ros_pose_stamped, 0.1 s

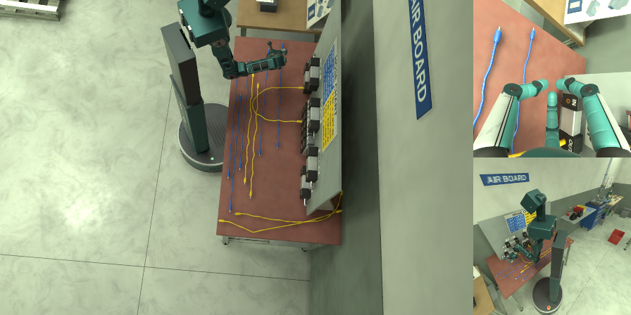R 507 1 147, 70 25 -67, 61 -70 38, 15, tips 0 -16 152, 14 8 153, -14 8 153. Base. Camera -346 -1001 2122, 15 26 -95, 90 -43 3
pose: {position: {x: 0.5068, y: 0.0007, z: 0.1474}, orientation: {x: 0.828, y: 0.385, z: 0.406, w: 0.040}}
gripper: {position: 0.0155}
thumb: {thumb_x: 0.0000, thumb_y: -0.0163, thumb_z: 0.1524}
index: {index_x: 0.0140, index_y: 0.0081, index_z: 0.1526}
middle: {middle_x: -0.0136, middle_y: 0.0079, middle_z: 0.1526}
base: {forward: 0.0000, left: 0.0000, turn_left: 0.000}

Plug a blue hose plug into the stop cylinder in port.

pose: {position: {x: 0.5224, y: 0.0265, z: 0.1470}, orientation: {x: 0.799, y: 0.434, z: 0.416, w: 0.009}}
gripper: {position: 0.0157}
thumb: {thumb_x: 0.0000, thumb_y: -0.0160, thumb_z: 0.1525}
index: {index_x: 0.0137, index_y: 0.0084, index_z: 0.1525}
middle: {middle_x: -0.0137, middle_y: 0.0080, middle_z: 0.1525}
